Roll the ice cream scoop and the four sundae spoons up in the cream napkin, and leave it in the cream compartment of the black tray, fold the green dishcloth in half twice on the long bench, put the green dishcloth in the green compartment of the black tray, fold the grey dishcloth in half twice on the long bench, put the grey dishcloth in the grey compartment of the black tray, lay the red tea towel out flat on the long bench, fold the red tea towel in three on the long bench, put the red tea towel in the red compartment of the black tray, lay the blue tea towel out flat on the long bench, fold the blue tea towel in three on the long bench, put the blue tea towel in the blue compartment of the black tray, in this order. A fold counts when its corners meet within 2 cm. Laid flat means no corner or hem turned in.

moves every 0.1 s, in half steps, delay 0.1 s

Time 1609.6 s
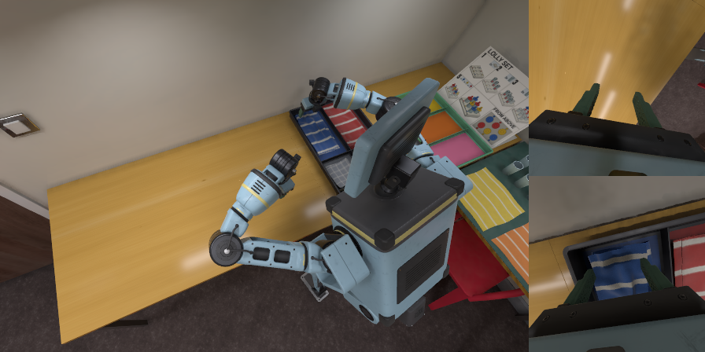C562 R567769485493598519591499541080e641717444 L521738361497600505556505418060e480703298

R501492498
hold
R500498500
hold
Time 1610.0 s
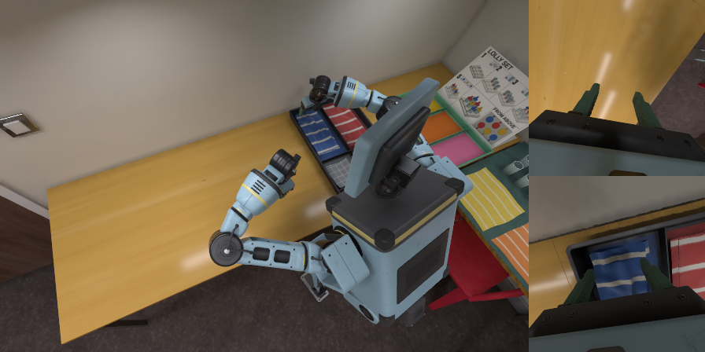C562 R567767484493598518591499541080e641716444 L521738361497600505556505418060e480703298

hold
R505492493496500499500
R509482482494500500500
R513472471492500499500
R519470462491500496500
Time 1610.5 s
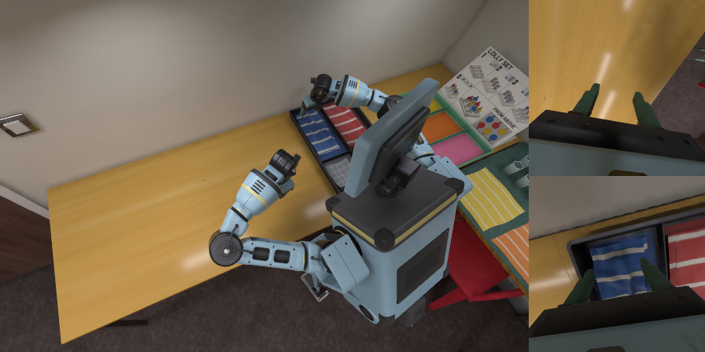C562 R568765482493599515591500541080e642715445 L521738361497600505556505418060e480703298

R522476455489500496500
R524484449489500496500
R528490449491500495500
R530492450491500495500
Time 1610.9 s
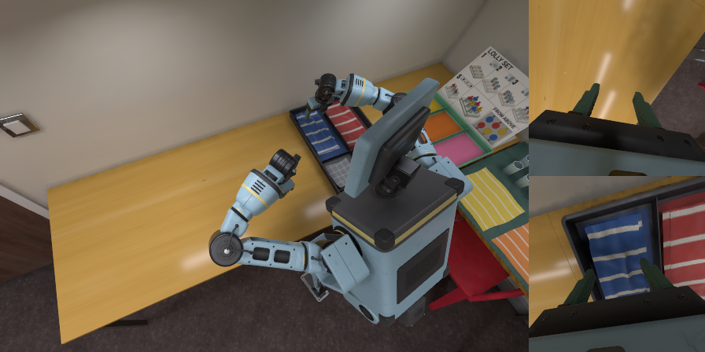C562 R573760472496600508591500541080e648712446 L521738361497600505556505418060e480703298

R530494450491500496500
R527494453491500496500
R522496461491500496500
R517496472493500497500
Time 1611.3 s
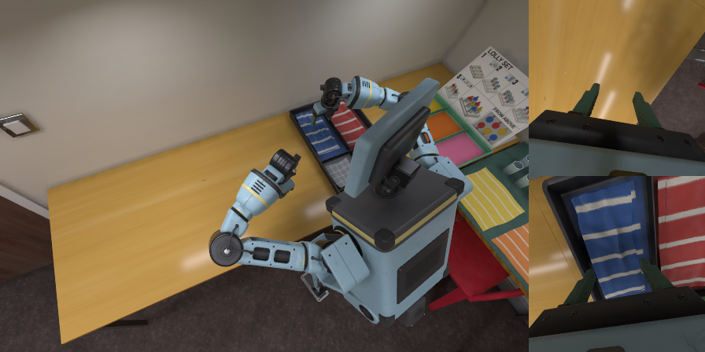C562 R579758461499600502591500541080e654712447 L521738361497600505556505418060e480703298

R510498487
hold
hold
R506498485
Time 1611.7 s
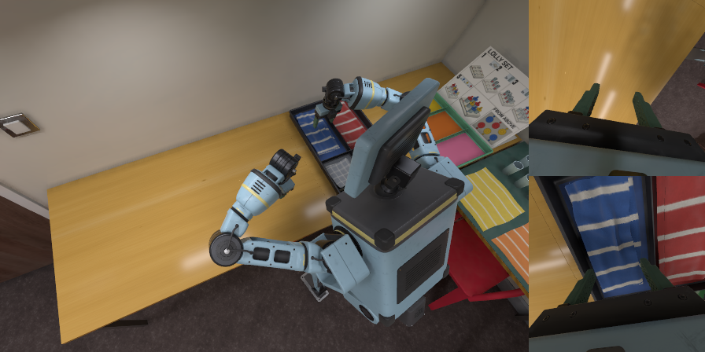C562 R581758459500600500591500541080e656712447 L521738361497600505556505418060e480703298

R514494469
R523488453
R530486439502500501500
R535486432
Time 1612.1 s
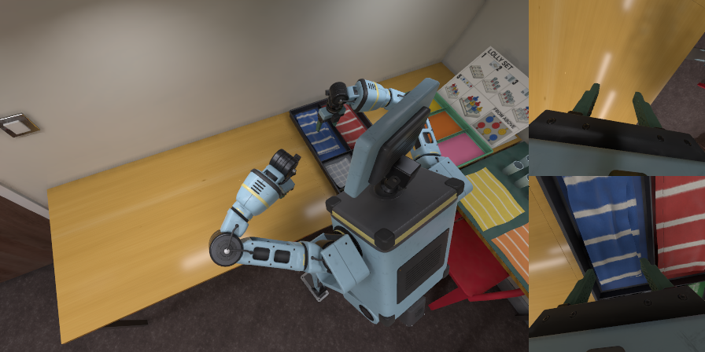C562 R584756451500600500591500541080e660711447 L521738361497600505556505418060e480703298

R539486432
R543484433e536482497
R546482432500500500500
R546484432
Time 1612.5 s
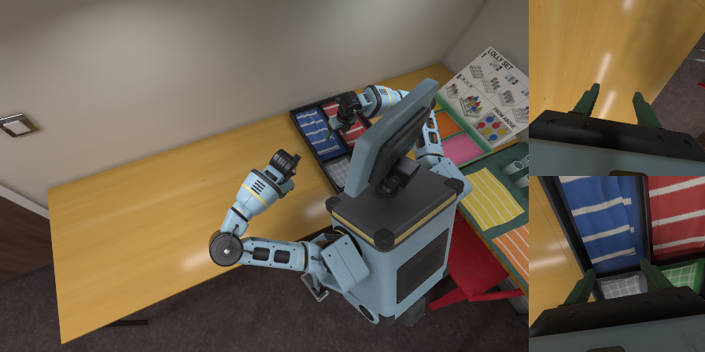C562 R593753436500600502591500541080e668709447 L521738361497600505556505418060e480704298

R542488435500500500500
R544490438502500501500
R545488438
R545488438502500501500
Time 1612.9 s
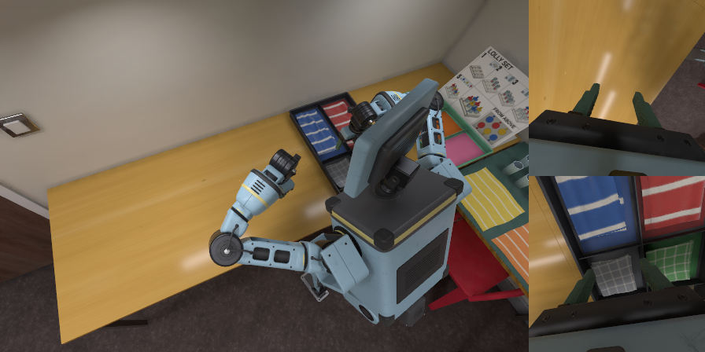C562 R603750422499600503591500541080e675707446 L521738361497600505556505418060e480704298

R544488438502500501500e518478492
R542490435502500501500
R539494438502500501500
R534496451502500501500
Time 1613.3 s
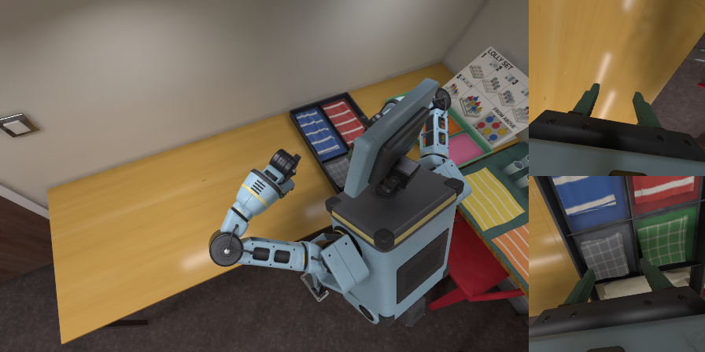C562 R613748408498600505591500541080e679703445 L521738361497600505556505418060e480704298

R528494468
R517496483
hold
hold
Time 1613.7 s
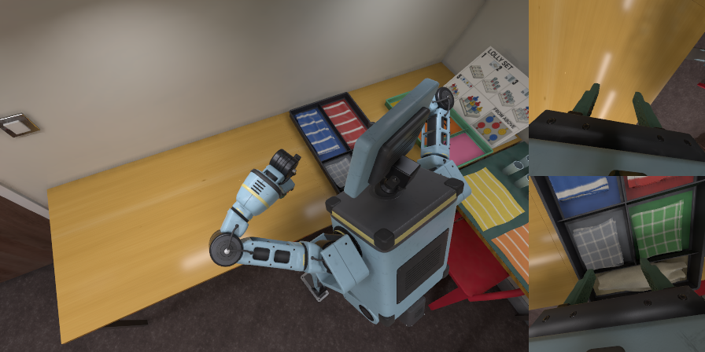C562 R618747402497600506591500541080e681701444 L521738361497600505556505418060e480704298

hold
R499500502
R499500504 B499500500
R498500506 B497500500
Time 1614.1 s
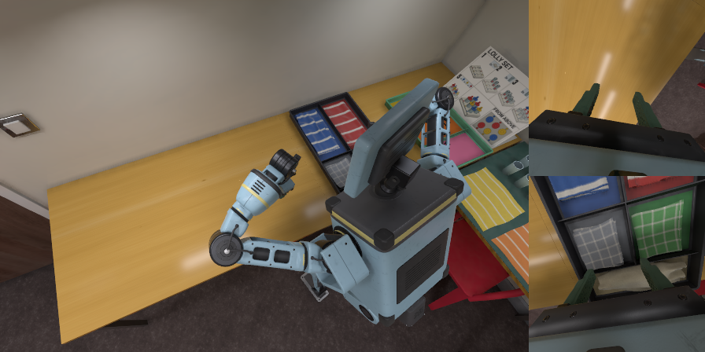C562 R617747402497600506591500541080e681701444 L521738361497600505556505418060e480704298

R495500509 B495501500
R494498510 B493501500
R493498512 B492501500
R493500517 B491501500
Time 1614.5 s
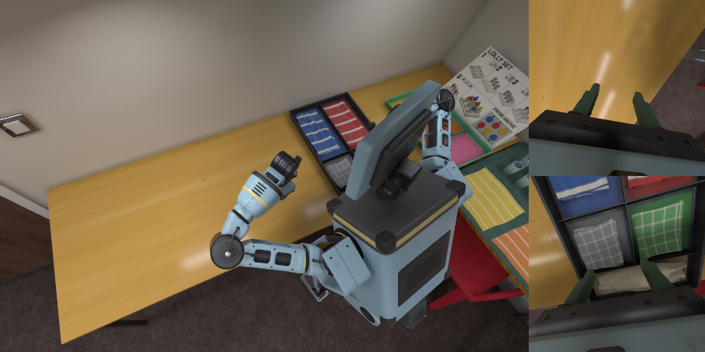C562 R617747402497600506591500541080e682702443 L522738359497600505556505418060e480704296

R492502521 B489502500
R491500522 B488502500
R489498524 B487502500
R488500525 B486502500
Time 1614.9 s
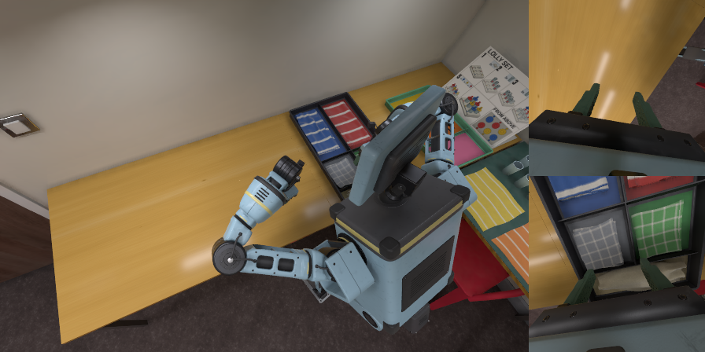C562 R618747402497600506591500541080e684703439 L524738354497600505556505418060e482704292

R489500528 B485502500
R489500528e503498499 B485503500
R487500529 B485503500
R485500528 B484503501
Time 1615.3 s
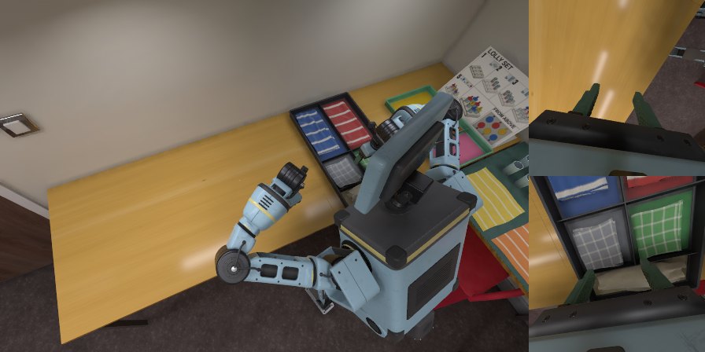C562 R618747402497600506591500541080e687704433 L527738348497600505556505418060e485703286

R487502529 B483502501
R488500530 B484502500
R488498530 B484502500
R487500529 B484503500
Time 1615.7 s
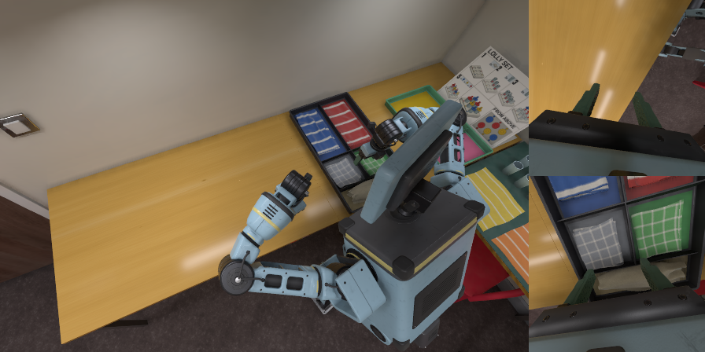C562 R618747402497600506591500541080e690705427 L530738342497600505556505418060e488703279

R485500527 B485503500
R488500525 B486502500
R490500526 B486502500
R491502524 B487502500
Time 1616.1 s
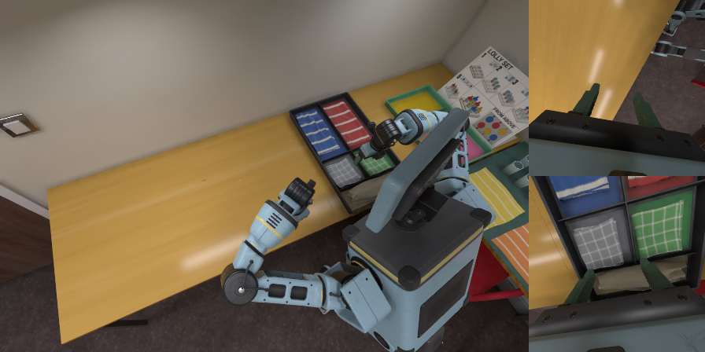C562 R617747402497600506591500541080e691706421 L533738336497600505556505418060e491703273

R490500520 B489502500
R491500518 B490502500
R493500519 B491501500
R494500515 B492501500
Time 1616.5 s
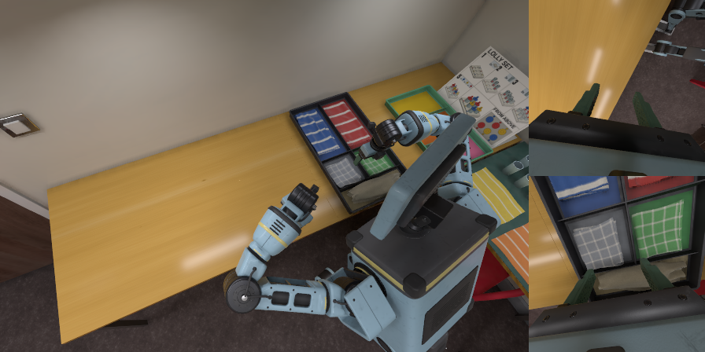C562 R617747402497600506591500541080e693707417 L535738331497600505556505418060e493703268

R496500511 B494501500
R495500507 B496501500
R496500505 B497500500
hold
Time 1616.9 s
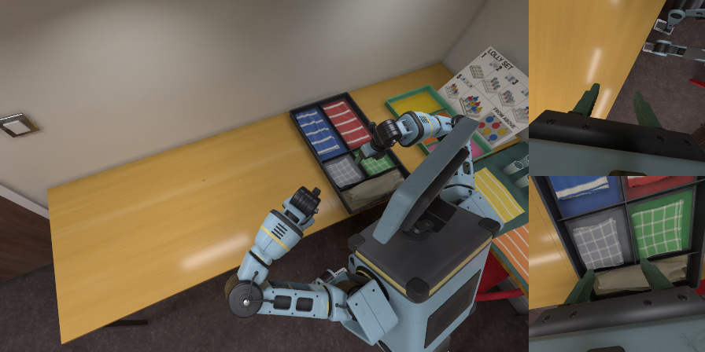C562 R617747402497600506591500541080e693707414 L536738329497600505556505418060e494703266

hold
hold
hold
R501508498500500500492
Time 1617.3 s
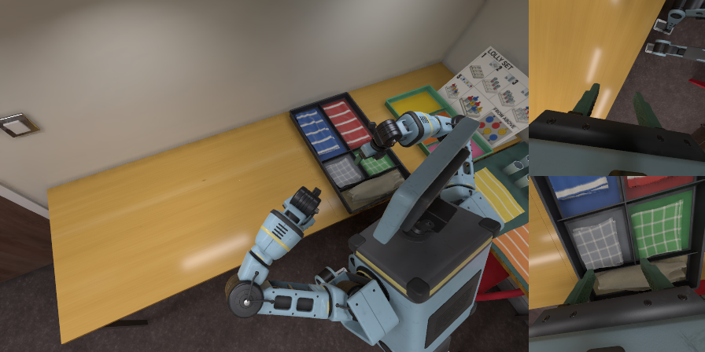C562 R618747402497600506591500541080e693707414 L536738329497600505556505418060e494703266

R503520497498500499500
R504532495
R505538491496500499492
R506540490496500499500
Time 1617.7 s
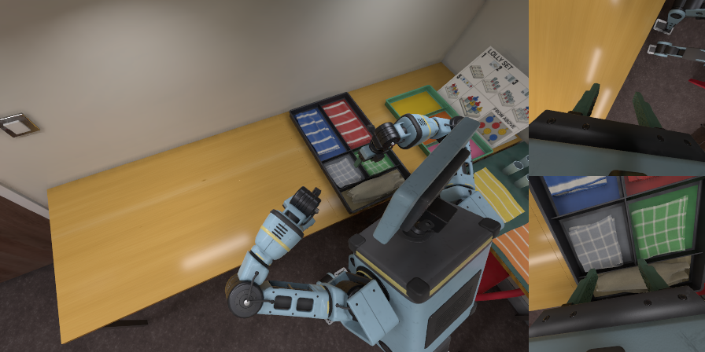C562 R618752401498600505591500541065e694709414 L536738329497600505556505418060e494703266

R508542490496500499492
R508544490496500499500
R508544490496500499492
R508544490
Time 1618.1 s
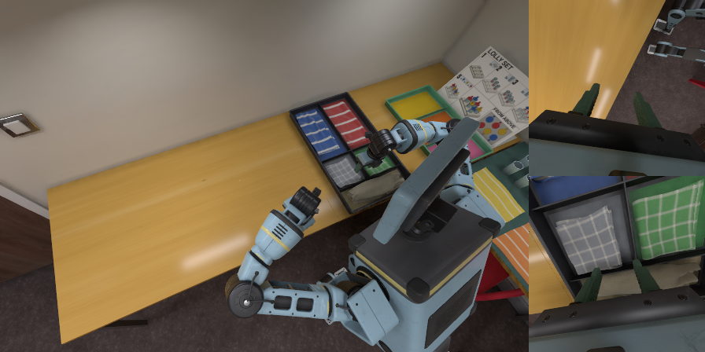C562 R620761399499600502591500541049e695714415 L536738329497600505556505418060e494703266

R505542491498500499492
R503536493
R501528496498500499492
R501518498e500502500
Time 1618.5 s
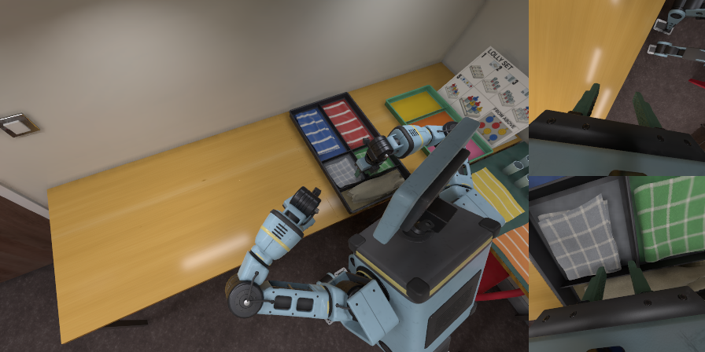C562 R621770397500600501591500541033e696718415 L536738329497600505556505418060e494703266

R500512500500500500492
R501508498
R501508498500500500492
R501510498
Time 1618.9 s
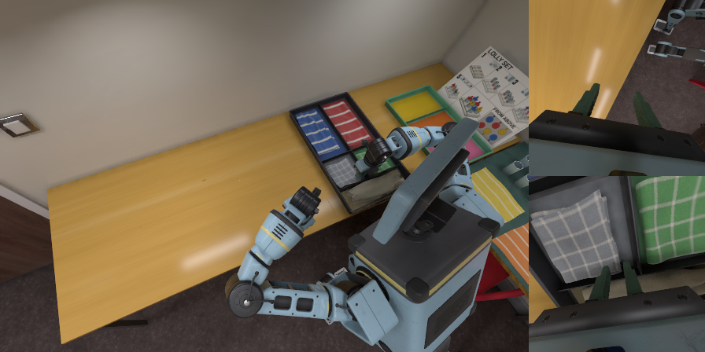C562 R621773397500600500591500541017e696719415 L536738329497600505556505418060e494704266

R499512497500500500493
R499512497
R501510498500500500497
R501508498
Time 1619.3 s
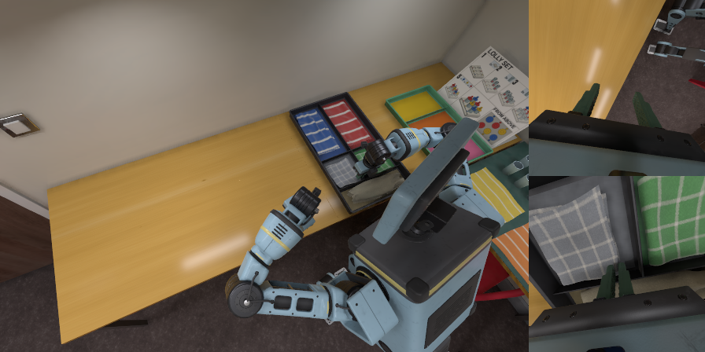C562 R621775396500600500591500541001e696720415 L536738329497600505556505418060e494704266

R500508500
R500504500
hold
hold
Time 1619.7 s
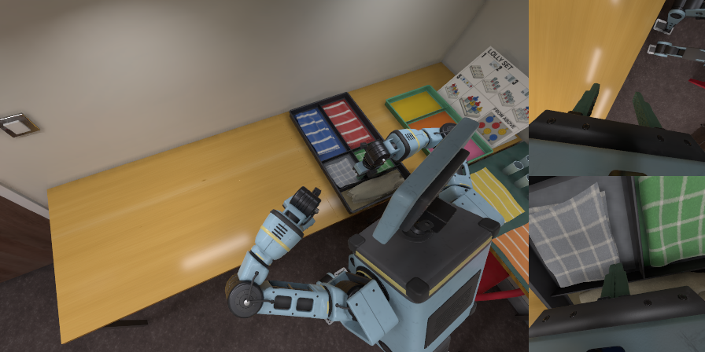C562 R621776396500600500591500541000e696721415 L536738329497600505556505418060e494704266

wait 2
R500502500
R500506500
R500508500
R500506500
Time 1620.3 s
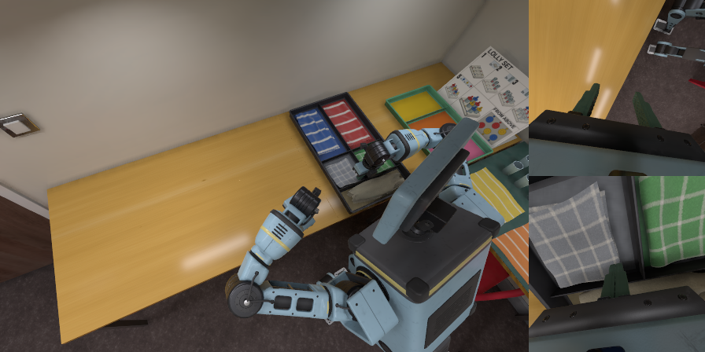C562 R621777396500600500591500541000e696721415 L536738329497600505556505418060e494704266

R500506500
R500506500
R500506500
R500506500
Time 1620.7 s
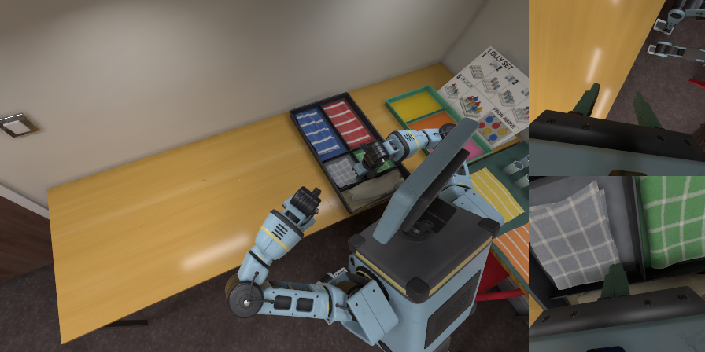C562 R621778396500600500591500541000e696722415 L536738329497600505556505418060e494704266

hold
hold
R500506500
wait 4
R500502500
R500496500
R502490501
R502484501
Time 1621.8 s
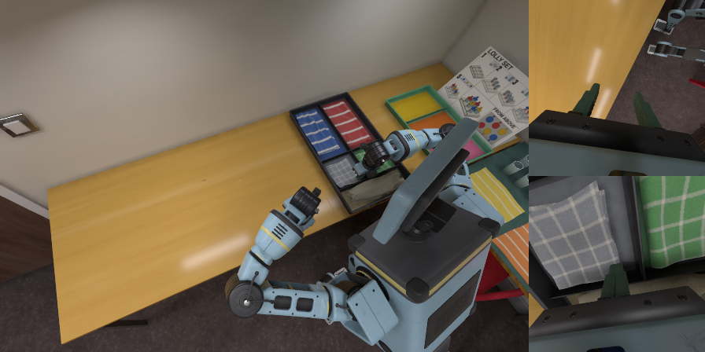C562 R621777396500600500591500541000e696722415 L536738329497600505556505418060e494704266

R504480500
R503480499
R500484500
R497488501498500499513
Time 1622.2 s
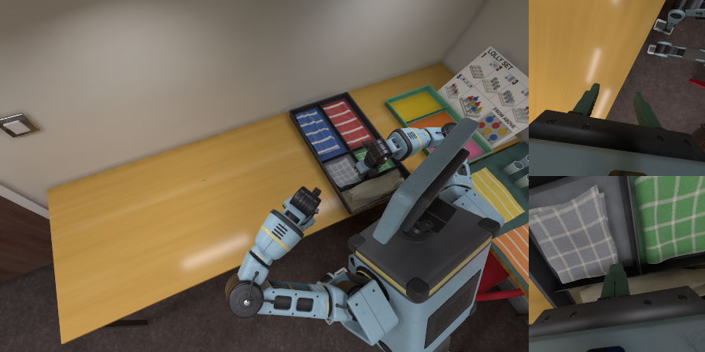C562 R622773396500600500591500541000e697720415 L536738329497600505556505418060e494704266

R497486501
R497480501500500500532
R496472499
R494462498501500498532
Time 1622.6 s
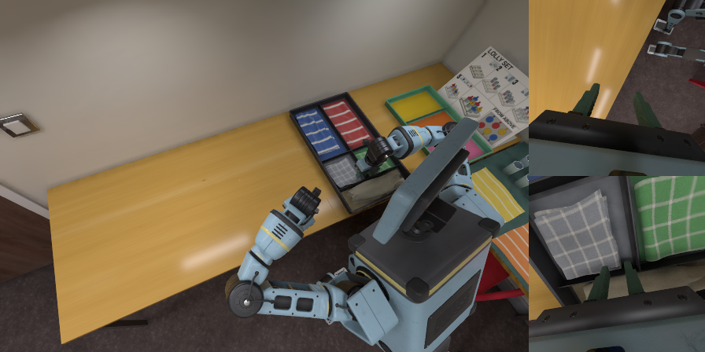C562 R621769396500600500591500541034e696719415 L536738329497600505556505418060e494704266

R492458499
R490458498500500500520e489474500
R492466499
R494476500
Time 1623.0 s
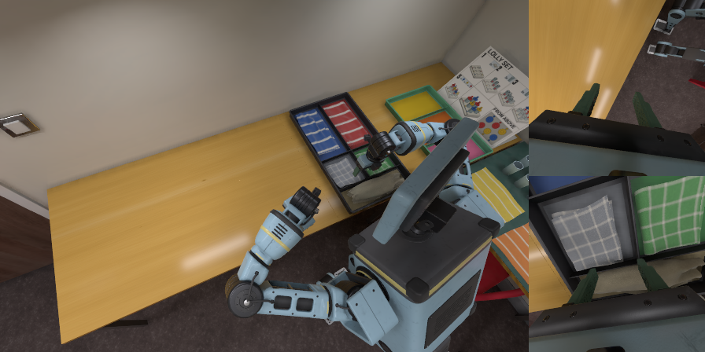C562 R619761396500600500591500541070e694714415 L536738329497600505556505418060e494704266

R498488499
hold
hold
hold
R501488498
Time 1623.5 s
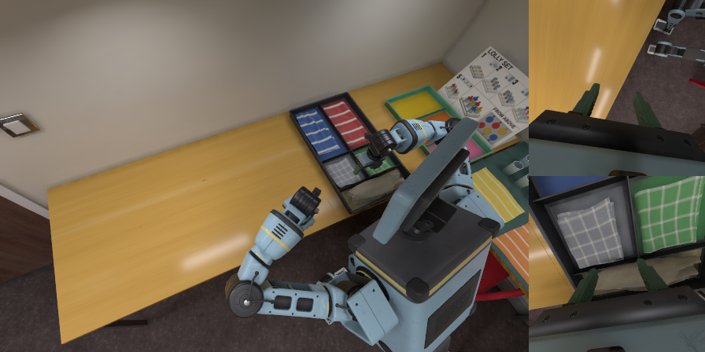C562 R619758396501600500591499541070e693712415 L536738329497600505556505418060e494704266

R501474496
R502460494
R505454491
R510448487
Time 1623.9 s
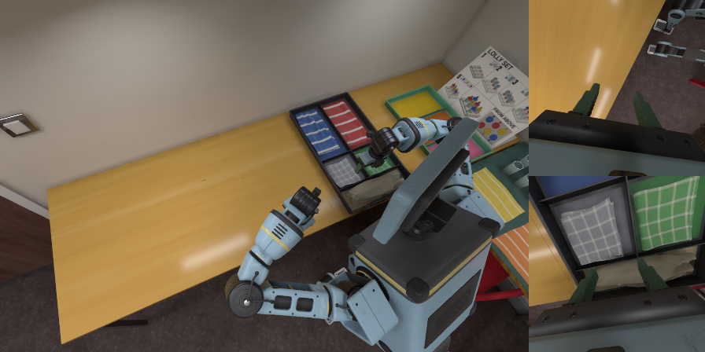C562 R619753395501600500591500541070e693710415 L536738329497600505556505418060e494704266

R511448483
R510450480
R511452478
R509452476e501468492
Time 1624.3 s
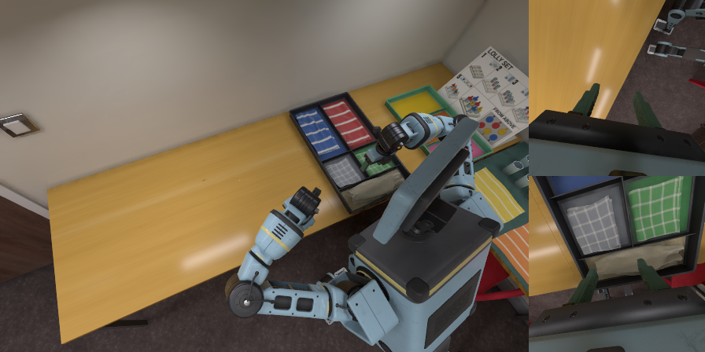C562 R622742392500600500591500541070e693705414 L536738329497600505556505418060e494704266

R511454476
R512462481
R510472485
R507486492
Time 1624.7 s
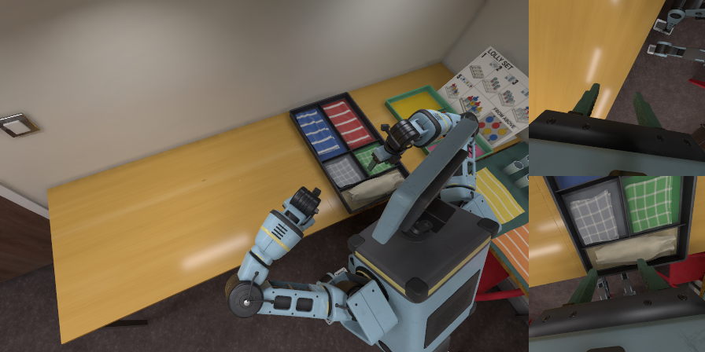C562 R624732387500600500591500541070e693699412 L536738329497600505556505418060e494704266

hold
hold
hold
hold
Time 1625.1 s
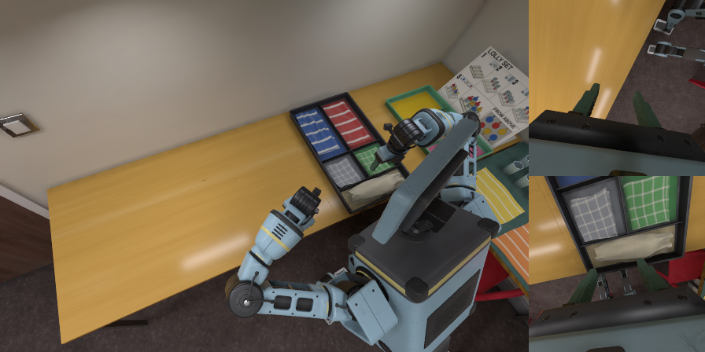C562 R625730386501600500591500541070e694698412 L536738329497600505556505418060e494704266

hold
hold
hold
hold
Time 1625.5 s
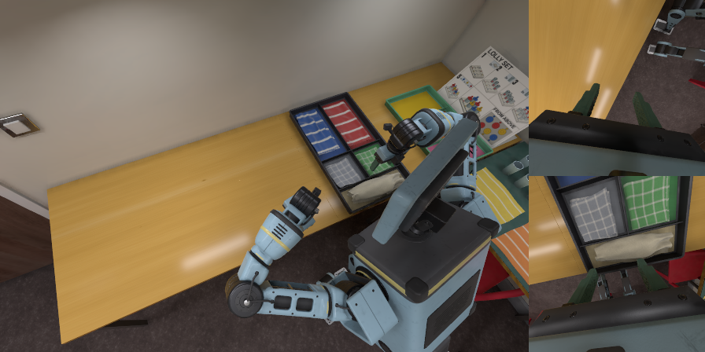C562 R625730386501600500591499541070e694698412 L536738329497600505556505418060e494704266

hold
hold
hold
hold
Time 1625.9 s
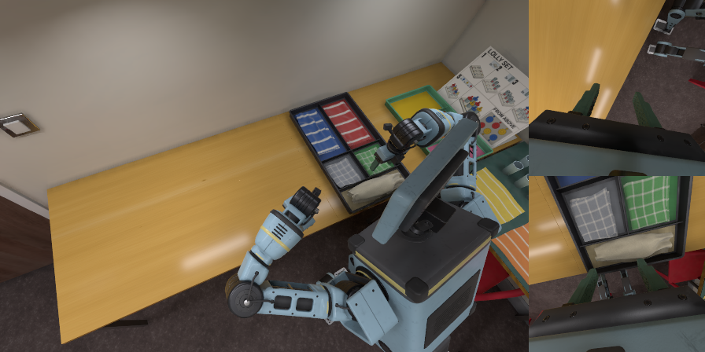C562 R625731386501600500591499541070e694698412 L536738329497600505556505418060e494704266

done
